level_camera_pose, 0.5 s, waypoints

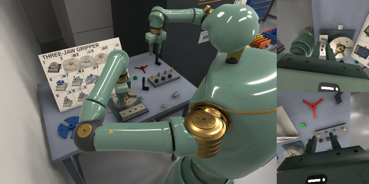R 98 512 932, 0 100 0, 89 0 45, 43. L -78 548 554, 0 100 -1, -29 1 96, 19. Base. Camera 685, 0 67 75, 100 0 0
R525628483500600500589500545043 L481637388500600499471501596019 B500500500

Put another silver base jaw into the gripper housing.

L492641412500600499498501600000
